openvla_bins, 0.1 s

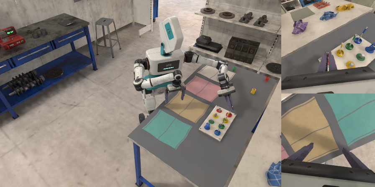R 279 54 1608, 2 74 67, -97 19 -18, 128. L 707 121 1504, 29 96 -1, -92 28 -28, 7. Base. Camera 2052, -2 -74 -67

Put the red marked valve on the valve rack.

128 128 128 128 128 128 255 128 128 128 128 128 128 71 128 128 128
